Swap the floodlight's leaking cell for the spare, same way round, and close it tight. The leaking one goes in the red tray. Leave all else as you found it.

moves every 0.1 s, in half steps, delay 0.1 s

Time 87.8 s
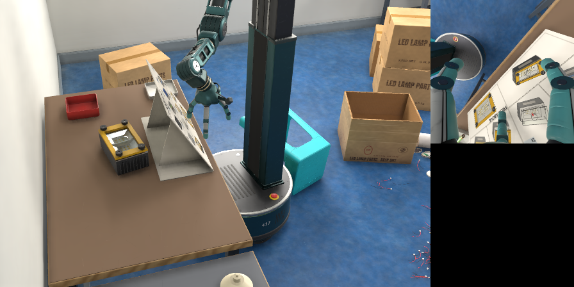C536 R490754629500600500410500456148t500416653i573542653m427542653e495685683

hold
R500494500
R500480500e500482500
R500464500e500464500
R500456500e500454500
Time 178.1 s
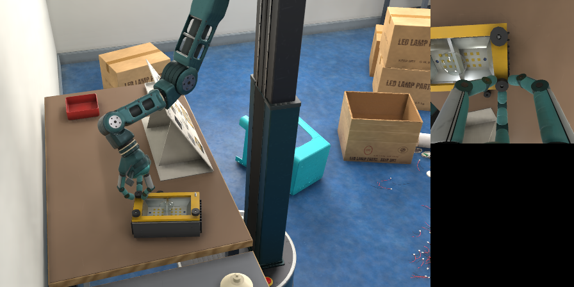C536 R438758536500600500414500551023t500480653i518510652m483510653e469686589

R498500499500492500500t500503499i498499499m504498498
R498500499500474500500t500512496i489494494m512493493
R500500500500450500500t500517493i484490490m519489489
R500498500499420502500t500517492i483490490m519489489
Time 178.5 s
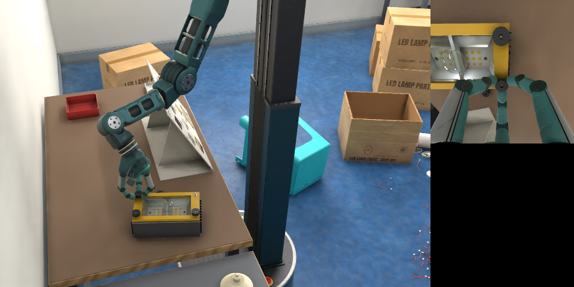C536 R438758536500600500410500544021t500480653i516509652m484509653e468685588

R498498499500398500500
R498496499500390500500t500517491i481489488m520488488
R498496499500390500500t500519490i479487486m522487486
R498496499502390501500t500520490i478487486m523486485
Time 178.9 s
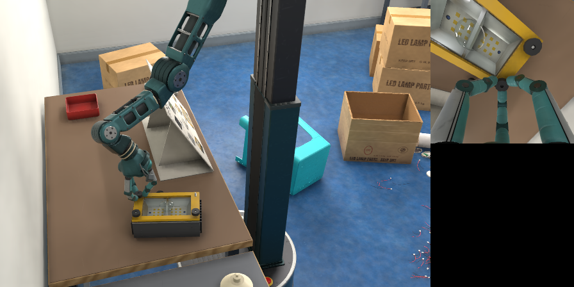C536 R438758536500600499402500479019t500482652i515509652m486508652e463677578

R500496500502388501500i478487486
R500496500502388501500i478487486m522486485
R498496499502388501500
R498498499500388500500
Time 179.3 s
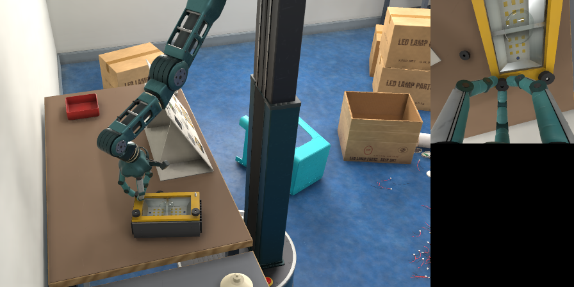C536 R438758536500600499447500415018t500482652i515509652m486508652e464672569

R500498500500388500500
R500496500500390503500
R500498500500388503500
R500498500500388500500
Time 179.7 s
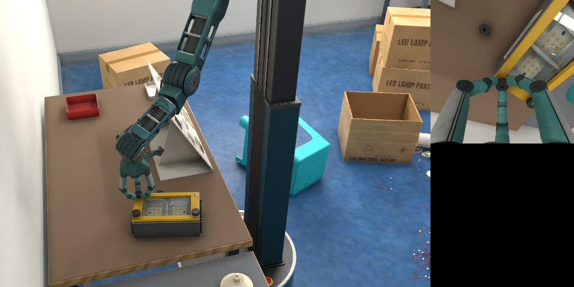C536 R438758536500600500524500403018t500482652i515509652m486508652e474679573

R499496502500388500500
R499498502499390502500
R500498500499388502500
R500498500499388502500
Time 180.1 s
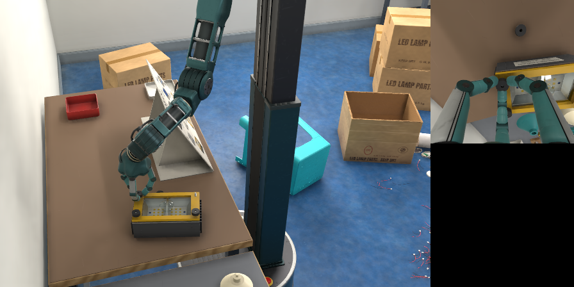C536 R438758536501600500587499450018t500483652i516509652m485508652e483689585

R499498502499390502500
R499498502500390500500
R499498502500396500500
R499498502499410502500
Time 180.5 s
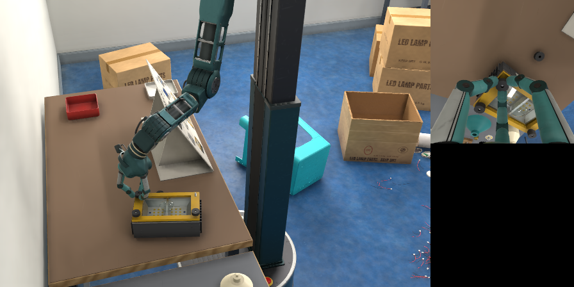C536 R438758536501600501596499528018t500483652i515509652m485509652e488694597

R497498500497436500500
R497500500497468500500
R497500500498490499500
hold
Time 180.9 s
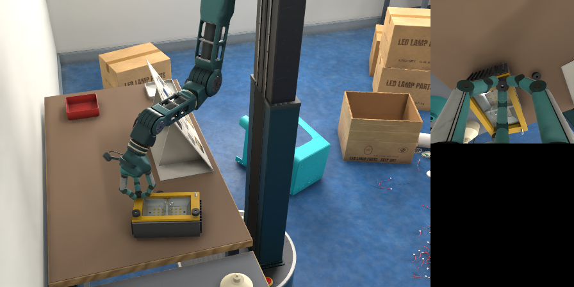C536 R438758536499600500572501569018t500483652i515509652m485509652e489695602

hold
R498498499500502500500t500511495i486491492m515491492
R500498500500508500500t500502499i497498499m503498499
R498498499501524498500t500499500i501500500m499500500
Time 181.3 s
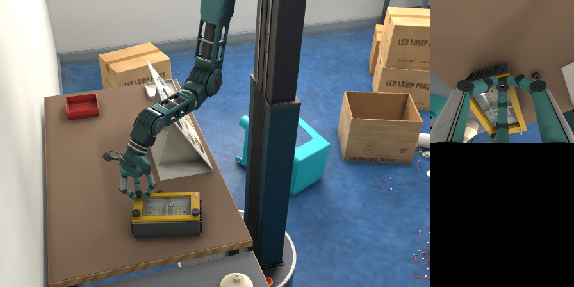C536 R438758536500600500572501570018t500483652i515509652m485509652e489695602

R498500499501542498500t500499500i501501500
R500498500501570498500t500499499i501501499m499500499
R502496501501594498500t500497499i501501499m499500499
R500498500500608500500t500493500i506504500m494504499
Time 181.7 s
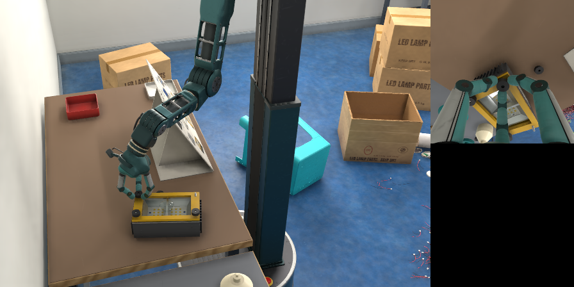C536 R438757536500600500589500546023t500481652i518510652m482510653e489695599

R500500500500610500500t500492501m493504500
R500500500503612500500
R500500500503612500500
R500500500503612500500i501501500
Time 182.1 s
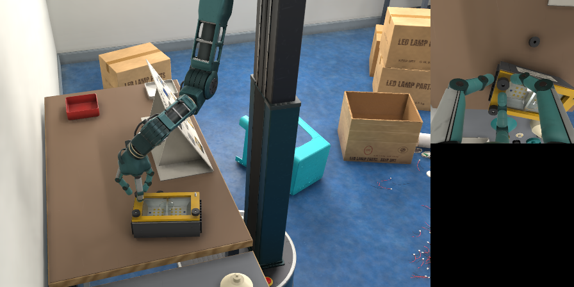C536 R438757536500600499595500470038t500473652i523513652m476514652e485691589

R502500501501610498500
R502500501501610498500
R502500501501612498500
R500500500501612498500
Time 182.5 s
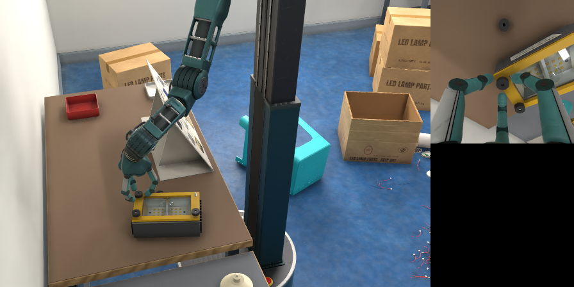C536 R438757535499600499545500410040t500472653i524514652m475514652e477683576

R499498502500610497500
R499498502500610497500
R499500502500612500500
R499500502500612500500
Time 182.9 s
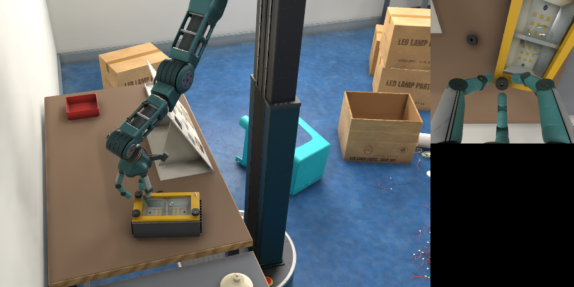C536 R438757535500600500466500406040t500472653i524514652m475514652e467673569

R500500503498610499500
R499498502498610499500
R500500503498610499500
R500500500498612499500
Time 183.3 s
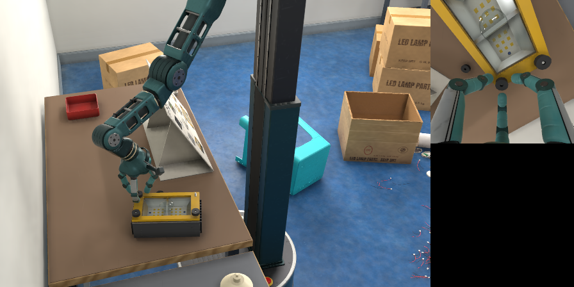C536 R438757535499600500409499459040t500472653i524514652m475514652e462675575

R502502501498608499500
R502504501500594500500
R502506501500576500500
R500504500500544500500
